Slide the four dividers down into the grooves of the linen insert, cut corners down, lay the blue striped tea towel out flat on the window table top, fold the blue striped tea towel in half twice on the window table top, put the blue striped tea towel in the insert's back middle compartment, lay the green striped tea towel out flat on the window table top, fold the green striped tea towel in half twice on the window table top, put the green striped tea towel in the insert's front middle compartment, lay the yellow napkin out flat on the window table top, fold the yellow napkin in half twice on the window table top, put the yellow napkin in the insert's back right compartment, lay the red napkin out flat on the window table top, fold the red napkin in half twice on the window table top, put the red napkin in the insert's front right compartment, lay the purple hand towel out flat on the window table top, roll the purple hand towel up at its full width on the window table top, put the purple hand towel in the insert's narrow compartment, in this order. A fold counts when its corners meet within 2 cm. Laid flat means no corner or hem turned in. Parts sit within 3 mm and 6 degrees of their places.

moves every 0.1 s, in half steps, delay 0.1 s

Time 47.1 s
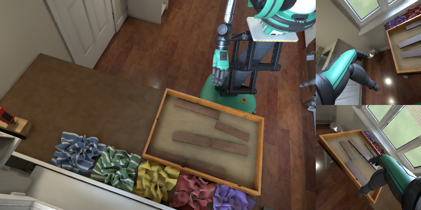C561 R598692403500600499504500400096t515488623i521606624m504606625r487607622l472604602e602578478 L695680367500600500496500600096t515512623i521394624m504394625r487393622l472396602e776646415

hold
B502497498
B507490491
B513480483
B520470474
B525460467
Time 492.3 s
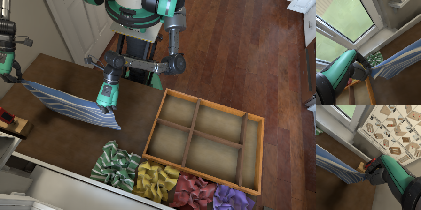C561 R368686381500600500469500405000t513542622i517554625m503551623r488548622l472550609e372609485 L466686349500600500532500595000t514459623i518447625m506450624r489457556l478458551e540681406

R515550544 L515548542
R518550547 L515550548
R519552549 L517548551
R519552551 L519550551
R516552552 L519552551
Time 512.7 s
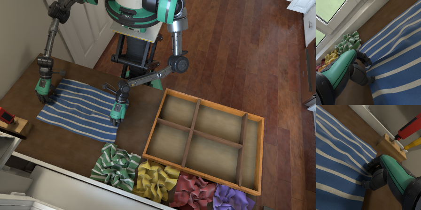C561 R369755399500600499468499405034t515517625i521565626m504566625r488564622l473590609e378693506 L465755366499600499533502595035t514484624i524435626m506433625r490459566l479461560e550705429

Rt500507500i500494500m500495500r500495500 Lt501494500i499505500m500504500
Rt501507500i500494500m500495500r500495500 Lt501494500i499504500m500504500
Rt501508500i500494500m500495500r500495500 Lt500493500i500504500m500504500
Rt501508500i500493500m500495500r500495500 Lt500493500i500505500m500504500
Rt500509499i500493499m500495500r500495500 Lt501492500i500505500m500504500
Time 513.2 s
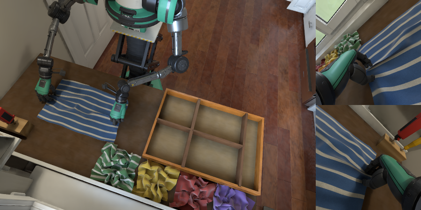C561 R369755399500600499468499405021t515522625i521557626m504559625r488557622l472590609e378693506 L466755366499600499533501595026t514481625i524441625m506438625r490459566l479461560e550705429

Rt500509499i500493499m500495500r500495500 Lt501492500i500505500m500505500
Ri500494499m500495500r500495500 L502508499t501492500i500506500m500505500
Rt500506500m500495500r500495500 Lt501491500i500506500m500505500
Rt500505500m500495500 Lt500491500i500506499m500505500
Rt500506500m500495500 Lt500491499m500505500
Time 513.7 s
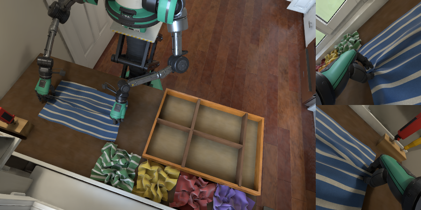C561 R369755399500600499468499405003t515531625i521547624m504551626r488549622l472590609e378693506 L466755366499600499533501595011t515473625i524449626m506444626r490459566l479461560e550705429

Rt501505498i500499499m500499499 Lt500495499m500506500
Rt501510497i500496499m500498499 Lt500497499m500506499
Rt501514496i499495498m500497498 Lt500494499i499501500m500502499
Lt501489498i499503499m500502498r500500499l500499499
Lt501485496i498505498m499504497r500500497l500500497
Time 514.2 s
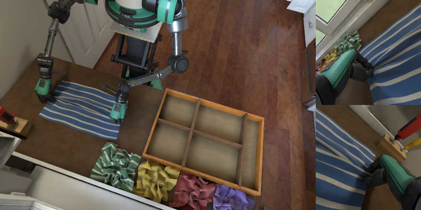C561 R369755399500600499468499405000t515532625i521546624m504548625r488547622l472590609e378693506 L466755366499600499533502595003t515469625i524453625m506450626r490459566l479461560e550705429

Lt501486496l501500497
Lr500500497l501500497
Lr500500497l501499497
hold
Rt502514496 Lt502486496m500504498r500500497l500500498
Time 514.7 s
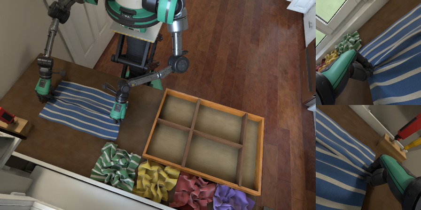C561 R369755399500600499468499405000t515533625i521547625m504548625r488547622l472590609e378693506 L466755366499600499533502595000t514466625i524453625m506451624r490459561l479460555e550705430

Rt503523491i499489495m501495497l500499500 Lt503477491i496510495m500508495l500499498
Rt504533485i498483491m501492495 Lt505467485i494515493m499513492r499499498
R500506500t504534485l500498501 Lr499499498l500499499
Rl500497501 L502508499t505467484i495516492l500499499
Rm502494497l500498501 Li494514493m499512493r500499498l500499499
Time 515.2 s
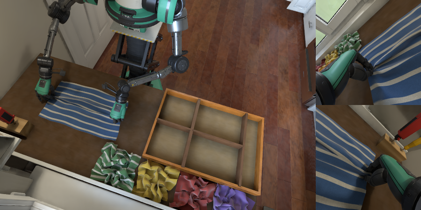C561 R369755399500600499468499405000t515536624i522547625m503546624r488547622l472589609e378693506 L465755366499600499533502595000t514465624i524454624m506452624r490459558l479459553e550705430

L502506501m499512493l500499499
R500506500l500501500
Rl500501500 Lr500499499
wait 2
R499496502 L502496501
R499482502 L501484502
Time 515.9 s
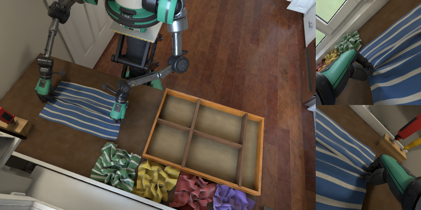C561 R369755399500600499468499405000t515536624i521548625m504546624r488547622l472588610e378693506 L466755366499600499533502595000t515464624i524453625m505453624r490457556l478458551e550705429

R499464502 L501466502
R501452504502500501500 L503452503501498498500
R502440507 L506442510
R503434511 L506436516
R507434519 L507434519
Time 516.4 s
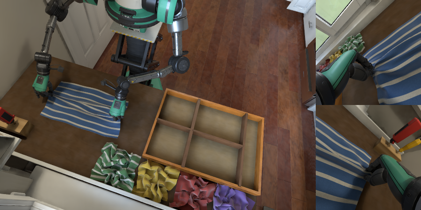C561 R369746399499600500468500405000t515536624i521548625m504546624r488547622l472588610e375689508 L466746367500600499532501595000t515464624i524453625m505453624r490457556l478458551e551704428

R508436523 L508436523
R509438527 L507438527502500499500
R512438532 L508440531e507490490
R512442539 L510444538
R513448543 L514450546
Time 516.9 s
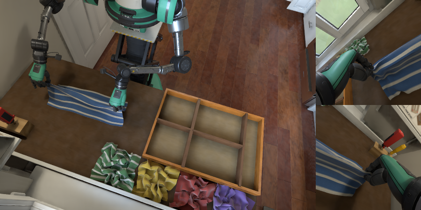C561 R371730406499600500468499405000t515536624i521548625m504546624r488547622l472588610e370680514 L468729373500600500531500595000t515464624i524453625m505453624r490457556l478458551e554702427

R516462552 L516460552t504468485
R521474558 L519472559
R526486561e505466555 L521486564
R526492563e530522563 L521494566
R521496566 L521500566
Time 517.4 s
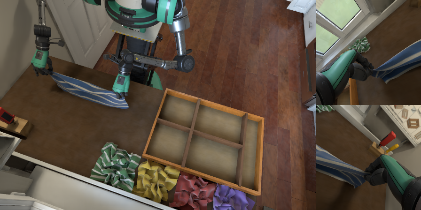C561 R376720419499600500468499405000t515536624i521548625m504546624r488547622l472588610e366666526 L473720387500600499531500595000t515464624i524453625m505453623r490457556l478458551e558703429

R518498568 L521500566
R516498561 L519498559
R514500552 L515498548
R511502536 L513498535
R507502525502500501500 L509498526
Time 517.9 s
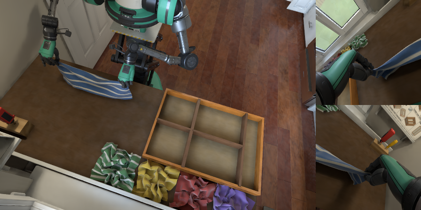C561 R381720435499600499468499405000t515536624i521548625m504546624r488547622l472588610e379676543 L478719403500600500531500595000t515463624i524453625m505453623r490457556l478458551e564704435

R504500514 L504500514
hold
hold
hold
hold
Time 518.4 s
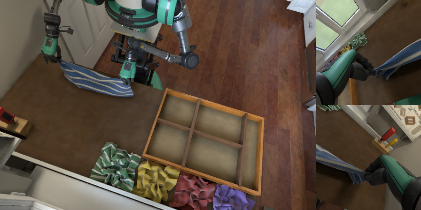C561 R382720438499600500468500405000t515536624i521548625m504546624r488547622l472588610e382677546 L479719406500600500532500595000t515463624i524453625m505453623r490457556l478458551e565705437

R500500500
hold
R502502499
hold
hold
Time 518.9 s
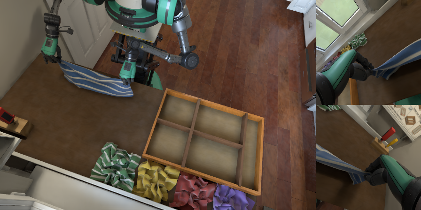C561 R383720438499600500468500405000t515537624i521548625m504546624r488547622l472588610e382677546 L479719406501600500532500595000t515463624i524453625m505453623r490457556l478458551e565705437

hold
hold
hold
hold
hold
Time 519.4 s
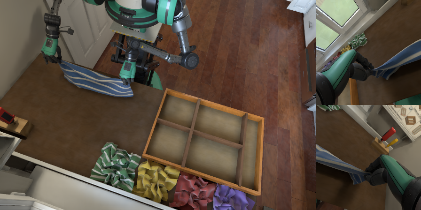C561 R383720438499600500468500405000t515536624i521548625m504546624r488547622l472588610e382677546 L479719406501600500532500595000t515463624i524453625m505453623r490457556l478458551e565705437

hold
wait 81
R499490504 L504492501
R496482505 L505484504e503494490
R496474507 L507474506
R495470509 L506470508
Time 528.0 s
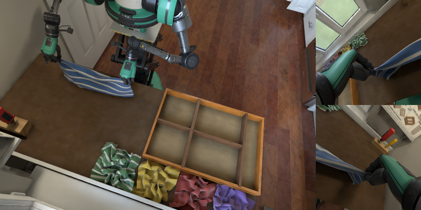C561 R382718439499600500468500405000t515537624i521548625m504546624r488547622l472588610e382677547 L479717407501600500531500595000t515463624i524453625m505453623r490457556l478458551e565704435

R497474510 L505472505
R498482506 L503480503
R499490504 L502490501
hold
hold
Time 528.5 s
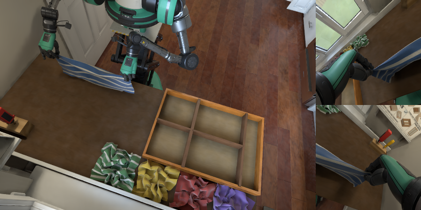C561 R382713440499600500468500405000t515537624i521548625m504546624r488547622l472588610e383677547 L480712408500600500532500595000t515463624i524453625m505453623r490457556l478458551e564704434

hold
hold
hold
hold
hold
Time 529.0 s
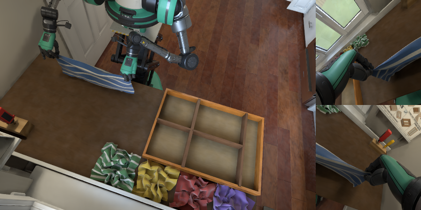C561 R382713440499600500468500405000t515537624i521548625m504546624r488547622l472588610e383677548 L480712408501600500532500595000t515463624i524453625m505453623r490457556l478458551e564704434

hold
hold
hold
hold
hold
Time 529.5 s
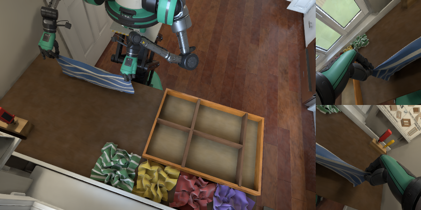C561 R382713440499600500468500405000t515537624i521548625m504546624r488547622l472588610e383677547 L480712408501600500532500595000t515463624i524453625m505453623r490457556l478458551e564704434

hold
hold
hold
hold
hold
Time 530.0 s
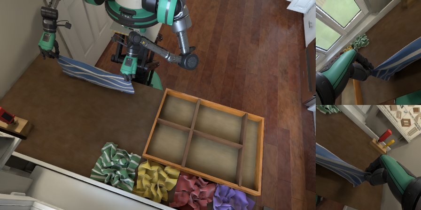C561 R382713440499600500468500405000t515537624i521548625m504546624r488547622l472588610e383677548 L480712408501600500532500595000t515463624i524453625m505453623r490457556l478458551e564704434

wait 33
R499508496 L498506493
R497516489 L496514486
R494526484 L493522479
R493534479e482490484 L489526474
R492540471 L486534467
R491540464 L486538461
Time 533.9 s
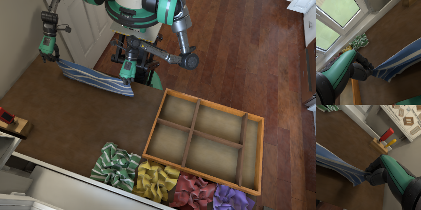C561 R381718437499600500468500405000t515537624i521548625m504546624r488547622l472588610e381676545 L479717404501600500532500595000t515463624i524453625m505453623r490457556l478458551e564704434

R488538461 L485540456
R489536459 L486538454
R487534459 L486536454
R487532457 L486536454
R487532457 L486536454
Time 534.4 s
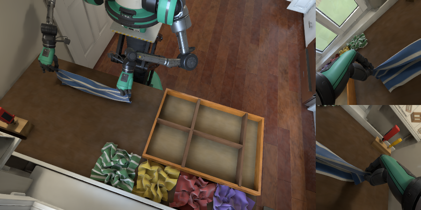C561 R378728427499600501468501405000t515537624i521548625m504546624r488547622l472588610e373673535 L475727393501600500532499595000t515463624i524453625m505453623r490457556l478458551e563704434

R487532457 L486534454
R487534459 L486534454
R489536459 L486536454
R489534457 L486538454e485498487
R487534457 L485538452
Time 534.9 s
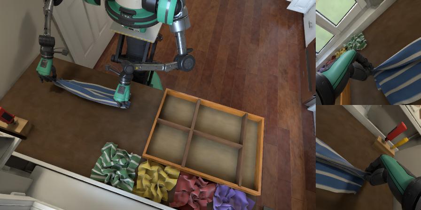C561 R374737417499600501468501405000t515537624i521548625m504546624r488547622l472588610e371678524 L471736381501600500532499595000t515463624i524453625m505453623r490457556l478458551e558704432

R485534456 L485536452
R487536459 L486536454
R487536459 L486536454
R489536459 L487534457
R489530464 L488528461
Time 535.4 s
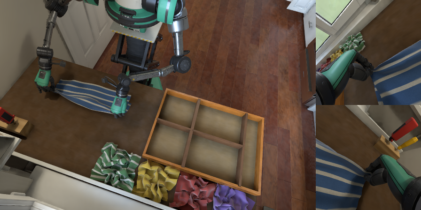C561 R370747405499600501468501405000t515537624i521548625m504546624r488547622l472588610e375689513 L467746368501600501532499595000t515463624i524453625m505453623r490457556l478458551e552704428

R490524470 L490524468
R492518477 L492518477
R496512484 L494514486
R498504491
R501502498
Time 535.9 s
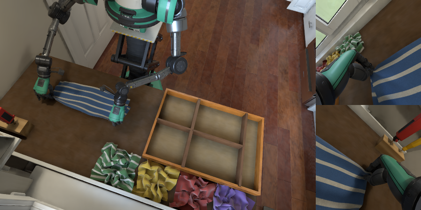C561 R368753398499600501468500405000t515537624i521548625m504546624r488547622l472588610e378693505 L465752361501600500532499595000t515463624i524453625m505453623r490457556l478458551e547704427

L500500500
hold
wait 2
Lt503478491i497506497m500504497r500501502l500501501
Lt501497498i500491501m501489501r500503504l500501503
Lt500511501i500481501m501481502r500502508l501503506
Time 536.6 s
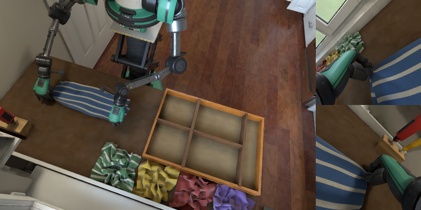C561 R368753398499600500468500405000t515537624i521548625m504546624r488547622l472588610e378694505 L465753361501600500532500595000t515463624i524451625m506452623r490458557l478458552e547704427

Lt500515501i500482501m500481502r500501507l501502506
Li499485499m500486501
Lt500505500i499494499m500494500r500500502
Lm500499500l500500502
L500498500r500500501l500500501
